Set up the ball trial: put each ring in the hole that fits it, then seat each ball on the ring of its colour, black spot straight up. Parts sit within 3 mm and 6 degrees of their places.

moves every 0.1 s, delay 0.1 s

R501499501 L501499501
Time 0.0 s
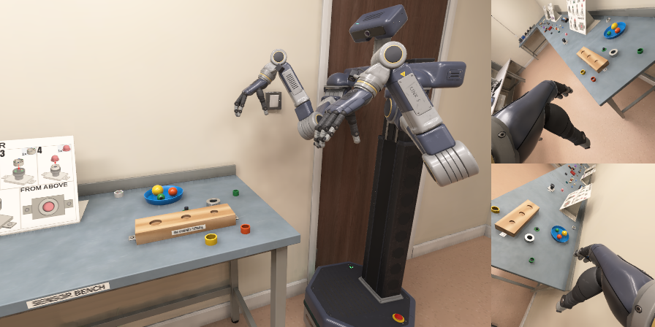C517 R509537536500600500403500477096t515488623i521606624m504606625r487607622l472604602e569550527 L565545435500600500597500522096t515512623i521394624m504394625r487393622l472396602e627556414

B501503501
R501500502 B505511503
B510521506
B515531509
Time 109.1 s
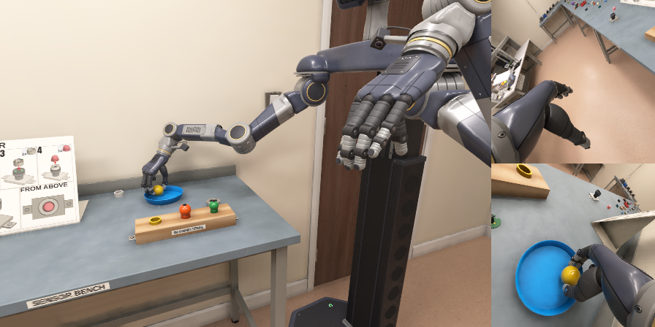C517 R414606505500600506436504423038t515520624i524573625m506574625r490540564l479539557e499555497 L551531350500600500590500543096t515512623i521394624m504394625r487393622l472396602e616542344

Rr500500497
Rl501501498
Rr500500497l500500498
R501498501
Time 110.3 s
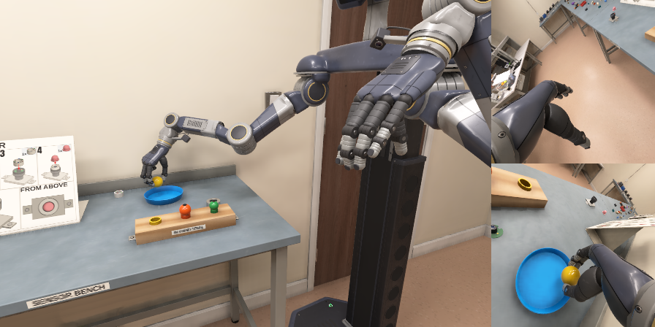C517 R415595504496600508436503423038t515520624i524572626m506573625r490541557l478541552e500554492 L550531350500600500590500543096t515512623i521394624m504394625r487393622l472396602e616542344

R507483489503499504500
R508487484503499505500
R508490480504498507500
R509494477505498508500
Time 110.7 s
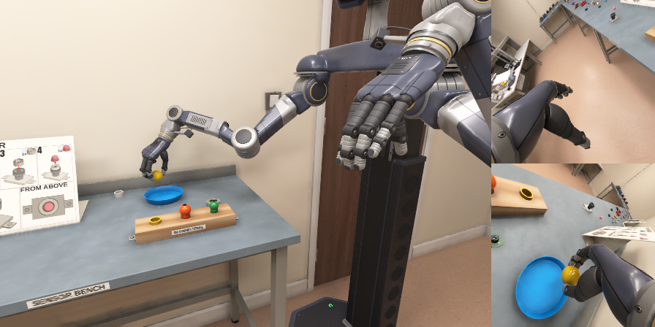C517 R417588497487598514437502422038t515520624i524572626m506573625r490542556l478542551e505558483 L550531350500600500590500543096t515512623i521394624m504394625r487393622l472396602e616542344

R511497475505498508500
R512499474505499508500
R511499473505499508500
R510499473506498508500e524513487
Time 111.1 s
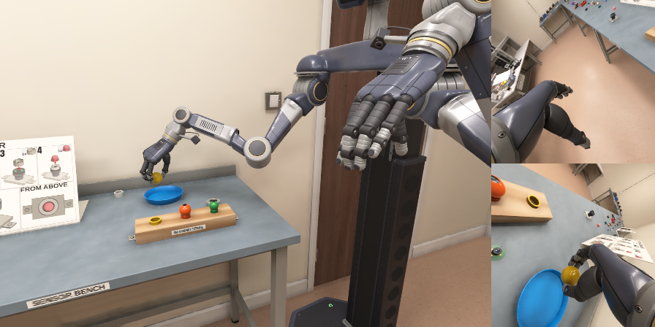C517 R421587486476595520438501421038t515520624i524572626m506573625r490542556l478542551e513563478 L551531350500600500590500543096t515512623i521394624m504394625r487393622l472396602e616542344

R511499474506498508500e524512489
R511499475505498509500e524513492
R510499475505498509500
R510500474505498508500
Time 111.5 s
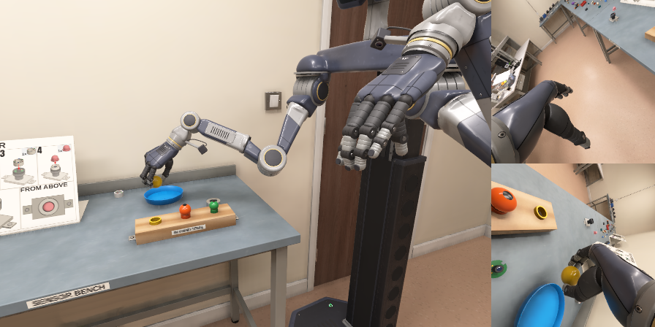C517 R425586473462588529441501419038t516520624i524572626m506573625r490542556l478542551e526571472 L551531350500600500590500543096t515512623i521394624m504394625r487393622l472396602e616542344

R510499473505498508500
R510499474505499509500
R511498473505498509500
R511498474505498509500
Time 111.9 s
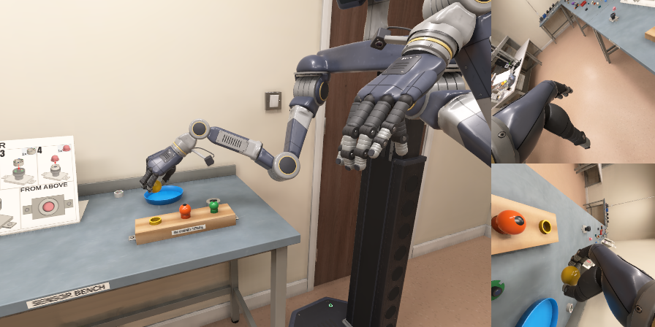C517 R428586461450579535443500418038t516520624i524572626m506573625r490542556l478542551e536576472 L551531350500600500590500543096t515512623i521394624m504394625r487393622l472396602e616542344

R510499475505498508500
R510500476505498508500e516504498
R511500475505499509500
R510500476505499508500
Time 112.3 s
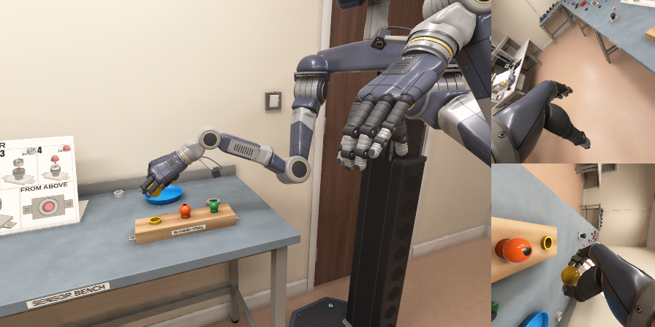C517 R432585449439569540445500416038t516520624i524572626m506573625r490542556l478542551e543578472 L551531350500600500590500543096t515512623i521394624m504394625r487393622l472396602e616542344

R509499477505498508500
R507499481504498507500
R506500485503499505500
R504500489502499503500
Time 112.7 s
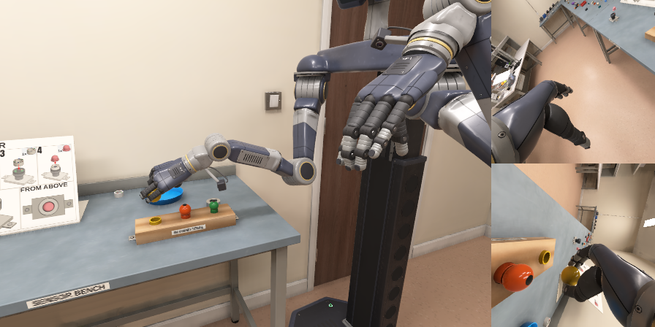C517 R435585440432560543447500415038t516520624i524572626m506573625r490542556l478542551e547579472 L551531350500600500590500543096t515512623i521394624m504394625r487393622l472396602e616542344

R503499493501499503500
R502499497
hold
hold
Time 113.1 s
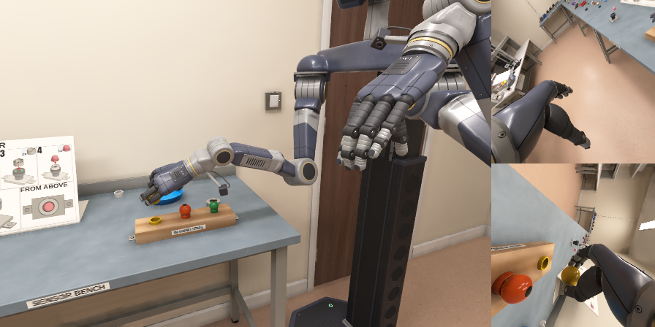C517 R435585437430558543448500415038t516520624i524572626m506573625r490542556l478542551e548580472 L551531350500600500590500543096t515512623i521394624m504394625r487393622l472396602e616542344

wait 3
R500499502
hold
R500499502
hold
hold
R501498502501500501500
R501497502502499502500
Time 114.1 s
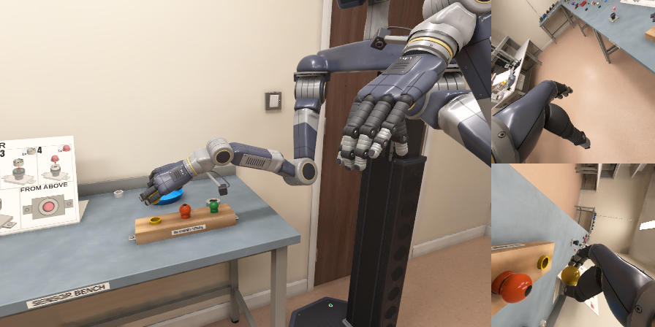C517 R435585438430557543448500415038t516520624i524572626m506573625r490542556l478542551e547579472 L551531350500600500590500543096t515512623i521394624m504394625r487393622l472396602e616542344

R501496501503497504500
R501494501504495506500
R502493502506494507500
R502493502507493508500
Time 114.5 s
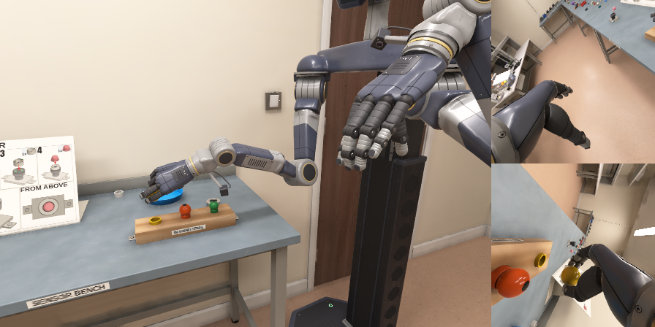C517 R435583438424550542452502412038t516520624i524572626m506573625r490542556l478542551e548581474 L551531350500600500590500543096t515512623i521394624m504394625r487393622l472396602e616542344

R501492502506493508500
R501492502506493509500
R501492503506493509500
R501492503507493508500
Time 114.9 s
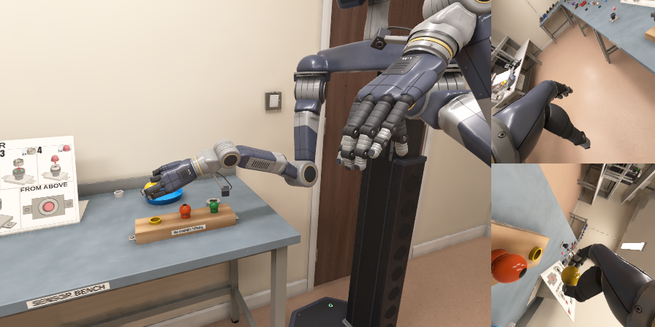C517 R435578438413533537463506407038t516520624i524572626m506573625r490542556l478542551e550584480 L551531350500600500590500543096t515512623i521394624m504394625r487393622l472396602e616542344

R501493503507493508500
R501493502506494509500
R501493502505494508500
R501494502505495506500
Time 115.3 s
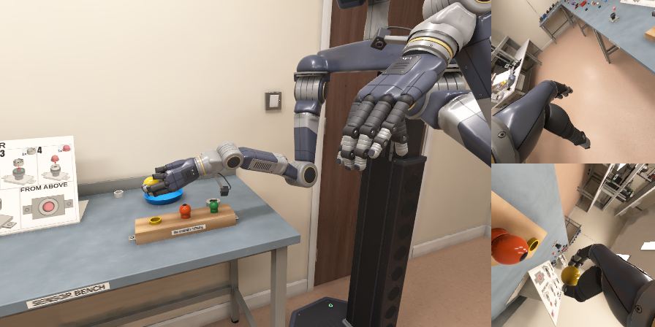C517 R435575438407519531471512405038t516520624i524572626m506573625r490542556l478542551e551586485 L551531350500600500590500543096t515512623i521394624m504394625r487393622l472396602e616542344

R500496503503496504500
R500497502502498503500
hold
hold
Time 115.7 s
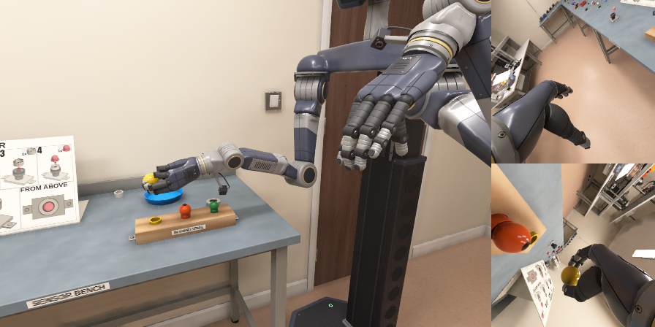C517 R435574438405514528474514405038t516520624i524572626m506573625r490542556l478542551e551586487 L551531350500600500590500543096t515512623i521394624m504394625r487393622l472396602e616542344

hold
R501500502499501500500
R501501502499503499500
R501503500499506498500
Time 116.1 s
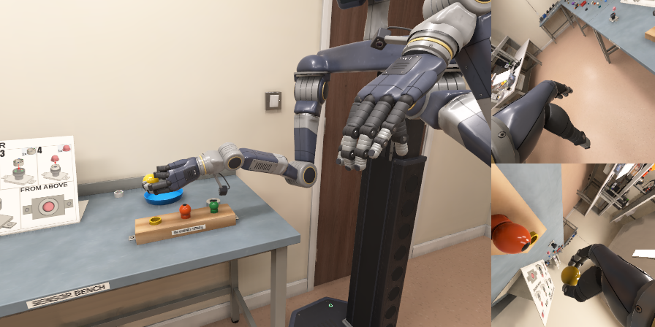C517 R435574438405514529473514405038t516520624i524572626m506573625r490542556l478542551e551586487 L551531350500600500590500543096t515512623i521394624m504394625r487393622l472396602e616542344

R501504498498509498500
R500505497497511497500
R500506497497512497500e502492478
R500506497497513497500
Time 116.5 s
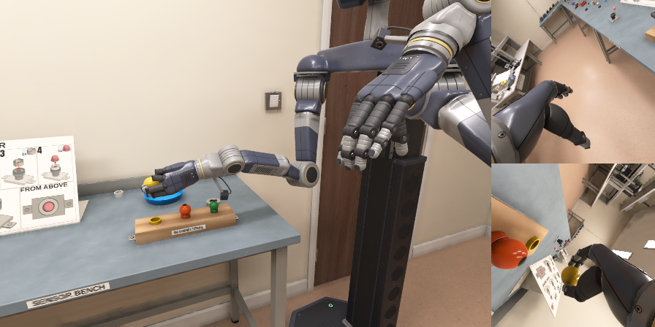C517 R435577437412519544458512410038t516520624i524572626m506573625r490542556l478542551e552584479 L551531350500600500590500543096t515512623i521394624m504394625r487393622l472396602e616542344

R500506497497513497500
R500505497497513497500
R500506497497513497500
R500506497497512497500
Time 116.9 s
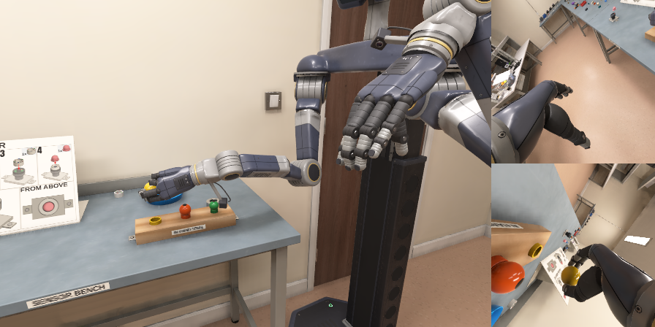C517 R435580436422525558443511419038t516520624i524572626m506573625r490542556l478542551e551581473 L551531350500600500590500543096t515512623i521394624m504394625r487393622l472396602e616542344

R500506498497512497500
R499507499497511497500
R499508499497510497500
R500510499498508498500
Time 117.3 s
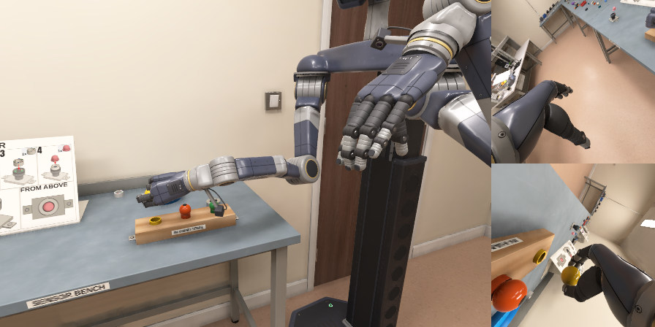C517 R435583435435531569430510430038t516520624i524572626m506573625r490542556l478542551e548576466 L551531350500600500590500543096t515512623i521394624m504394625r487393622l472396602e616542344

R500511500499506498500
R500512501499504499500
R500513501499502500500
R501514501
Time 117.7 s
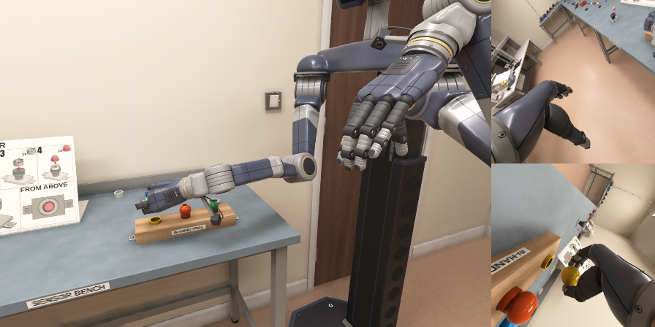C517 R435589435442533574424510436038t516520624i524572626m506573625r490542556l478542551e545573463 L551531350500600500590500543096t515512623i521394624m504394625r487393622l472396602e616542344

R501512502
R501508501
R501505501
hold
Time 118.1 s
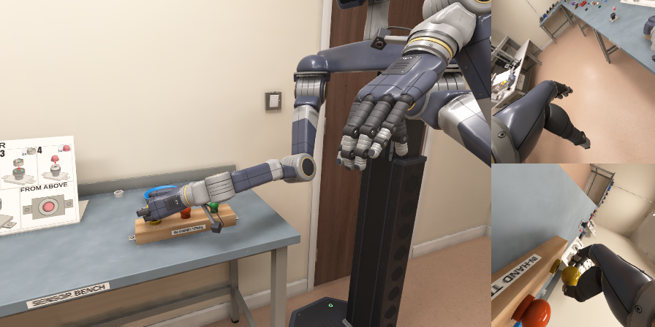C517 R435594435442534574424510436038t516520624i524572626m506573625r490542556l478542551e544574464 L551531350500600500590500543096t515512623i521394624m504394625r487393622l472396602e616542344

hold
hold
R501500501
R501501501
R500502500
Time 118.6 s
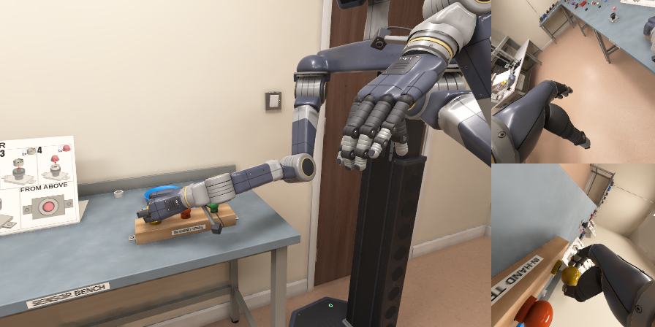C517 R435594435442534574424510436038t516520624i524572626m506573625r490542556l478542551e544574464 L551531350500600500590500543096t515512623i521394624m504394625r487393622l472396602e616542344

R500503500
R500503501
R501503501
R501504501
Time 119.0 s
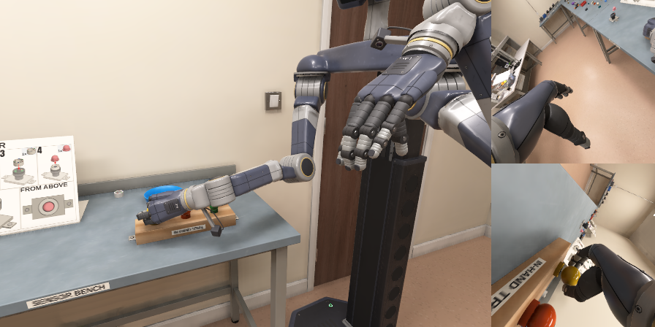C517 R435596434442533574424510436038t516520624i524572626m506573625r490542556l478542551e544574464 L551531350500600500590500543096t515512623i521394624m504394625r487393622l472396602e616542344

R501504502t499511498r499501499
R500503502
hold
R501500501
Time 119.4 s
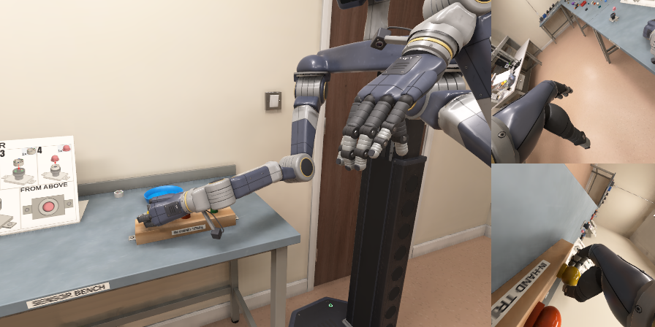C517 R435598434442534574424510436038t515520624i524572626m506573625r490543556l478542551e543574465 L551531350500600500590500543096t515512623i521394624m504394625r487393622l472396602e616542344

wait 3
Rt501506499i500497499m500497499
Rt501500500i500499500m500499500
Rt500499500i500502500m500502500
Rt500498500i500503500m500503500
Rt500497500i500504500m500504500
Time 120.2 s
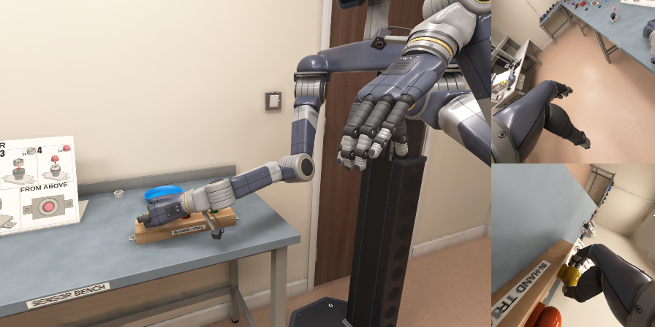C517 R435598434442533574424510436041t515518624i524574626m506575625r489543556l478542551e543574465 L551531350500600500590500543096t515512623i521394624m504394625r487393622l472396602e616542344

Rt500492500i500509500m500507500r500499502l500499501
Rt500492500i500510500m500508500r501497503l501497503
Rr500498506l501498505
Rr500499504
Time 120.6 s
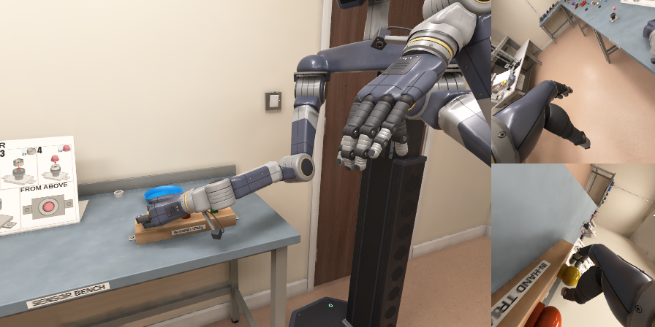C517 R435598434442533574424510436056t515511624i524582626m507582625r490541557l478540552e543574465 L551531350500600500590500543096t515512623i521394624m504394625r487393622l472396602e616542344

hold
Rr500500502l500501503
Rr500500502
R500499501499500499500r500500502l500500502
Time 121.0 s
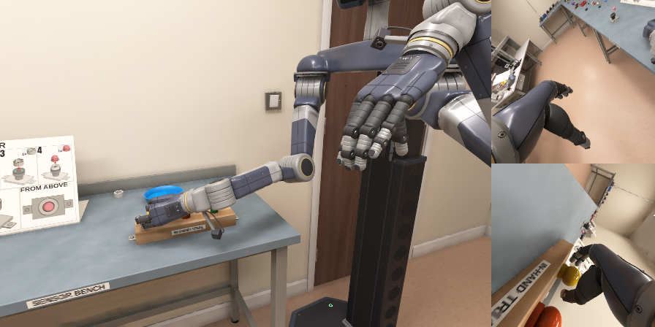C517 R435598434442534574424510436061t515509624i524585626m507584625r490540562l478539556e543574465 L551531350500600500590500543096t515512623i521394624m504394625r487393622l472396602e616542344

R500499501499501499500r500500502l500500501
R500499502497501498500r500500502
R500499502495501497500r500500502l501500501
R500498501493502496500
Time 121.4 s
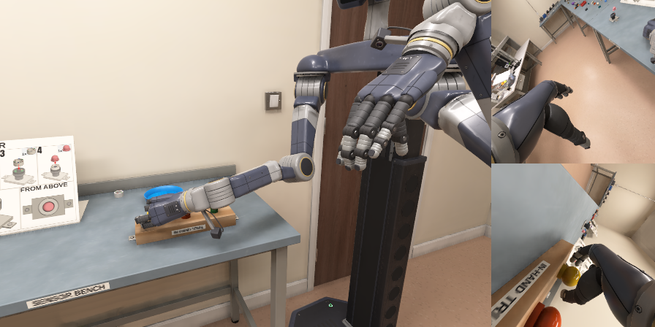C517 R435598434443536574424510436061t515509624i524585626m507584625r490540565l478540559e543573464 L551531350500600500590500543096t515512623i521394624m504394625r487393622l472396602e616542344

R500497501492503494500e500491490
R500497501490504492500l500499500
R499497502489504492500
R499496503488504492500
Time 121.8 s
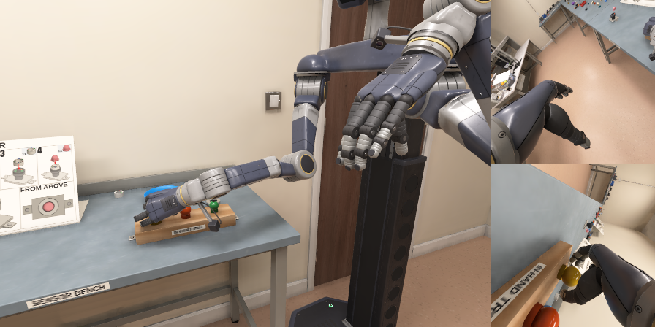C517 R435598434450550571422509438061t515509624i524585626m507584625r490540566l479539559e543571461 L551531350500600500590500543096t515512623i521394624m504394625r487393622l472396602e616542344

R499496503488504491500
R499497502488503492500
R499497503488503492500
R499497503487504492500
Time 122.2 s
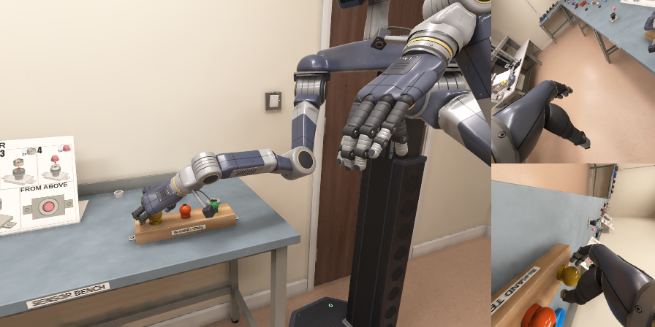C517 R435598434462570561419507441061t515509624i524585626m507584625r490540566l478539559e541567457 L551531350500600500590500543096t515512623i521394624m504394625r487393622l472396602e616542344

R499497503487504492500
R499498503488504492500
R499498504488504493500
R499498503487503493500
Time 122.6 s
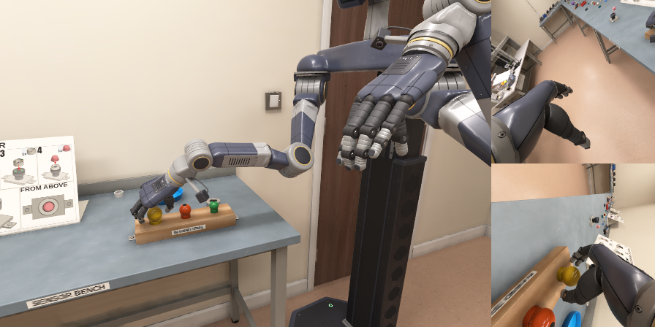C517 R435597435473583549417506445061t515509624i524585626m507584625r490540566l478539559e540564455 L551531350500600500590500543096t515512623i521394624m504394625r487393622l472396602e616542344

R499499503487503493500
R498499504487503493500e493491494
R499498504487503493500
R499498504487503493500
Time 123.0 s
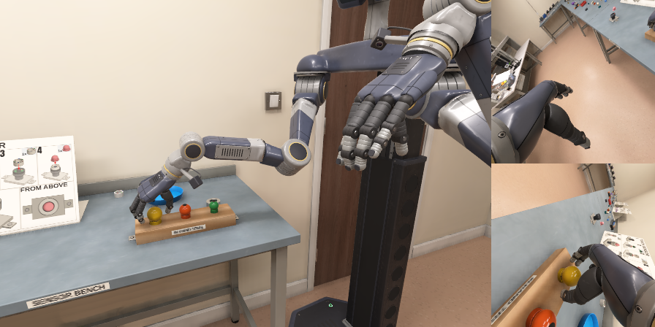C517 R434597435484593533415504448061t515509624i524585626m507584625r490540566l478539559e537561454 L551531350500600500590500543096t515512623i521394624m504394625r487393622l472396602e616542344

R499498504487503493500
R499499504487503493500
R499499504486503493500
R499499504486503493500
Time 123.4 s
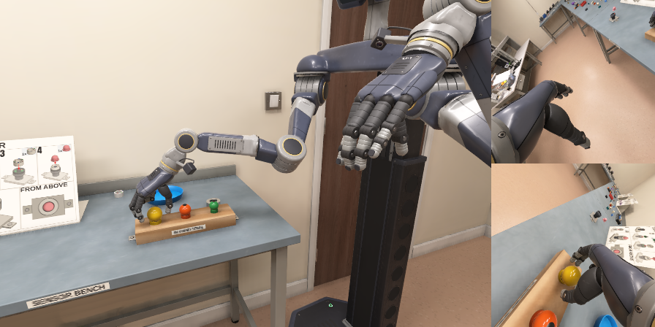C517 R434597435497599511413503451061t515509624i524585626m507584625r490540566l478539559e533558453 L551531350500600500590500543096t515512623i521394624m504394625r487393622l472396602e616542344

R500499504487503494500
R500500504487503494500
R500500504486503494500
R499500504486503494500e490493501
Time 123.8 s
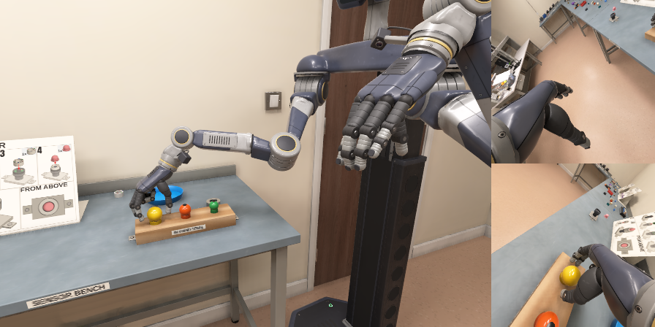C517 R434597436505600492411501455061t515509624i524585626m507584625r490540566l478539559e530556453 L551531350500600500590500543096t515512623i521394624m504394625r487393622l472396602e616542344

R499500504486503494500e490493501
R499500503486502494500e490494502
R500500504487502495500
R500500504486502495500
